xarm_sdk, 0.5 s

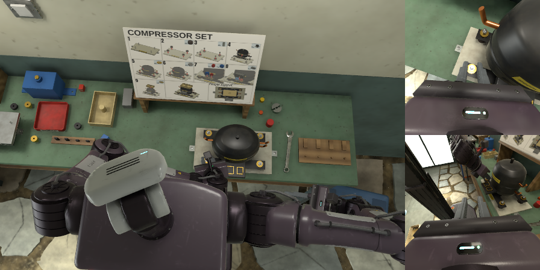R 175 -368 190, 19 90 -40, 98 -21 0, 24. L 328 -105 58, 63 16 -76, 25 -97 0, 21. Base. Camera -10 -103 1339, 32 2 -95, 5 -100 0
right.set_servo_cartesian([174.5, -368.1, 190.0, 179.9, -66.3, 78.2])
right.set_gripper_position(185)
left.set_servo_cartesian([327.7, -104.6, 58.2, -179.9, -40.7, 14.3])
left.set_gripper_position(161)
base.move(0.0, 0.0, 0.0)

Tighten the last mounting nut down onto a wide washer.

left.set_servo_cartesian([328.1, -103.8, 57.7, -179.8, -40.7, 14.3])
left.set_gripper_position(0)
base.move(0.0, -0.2, 0.0)
